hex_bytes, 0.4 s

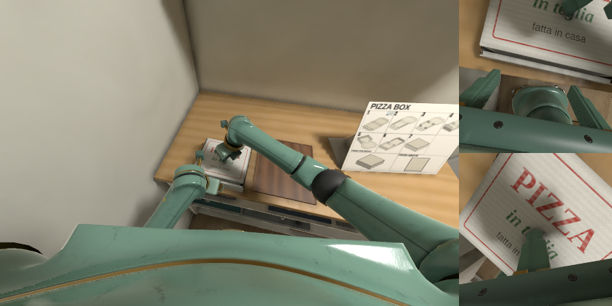R -22 557 337, -27 96 7, 77 17 62, 0. L -81 548 224, 8 93 37, 97 2 -26, 100. Base. Camera 1513, 0 83 55, 100 0 0

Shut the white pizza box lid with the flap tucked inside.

7F07FA83A800800800FFF80080080080080080017F800800800
